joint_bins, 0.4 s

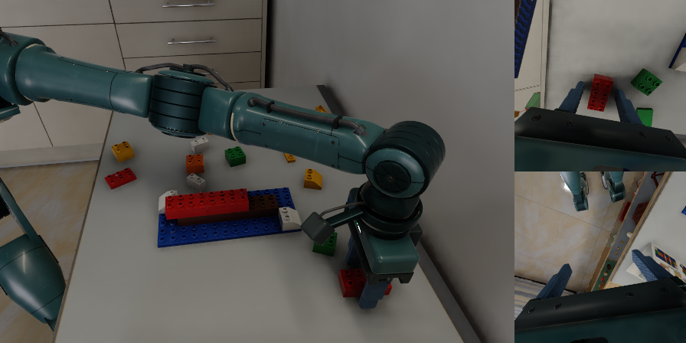R joints 114 17 -68 94 -63 115 -92, 351 -34 285, 0 0 -100, 0 100 0, 110. L joints 80 39 -55 34 61 -99 42, 589 480 30, 0 0 -100, -78 62 0, 56. Torso joints 255. Base. Camera 691 183 463, -54 52 -66, 68 73 2

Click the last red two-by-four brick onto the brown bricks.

128 128 128 128 128 128 128 255 128 127 128 126 128 128 127 50 128 128 128 128
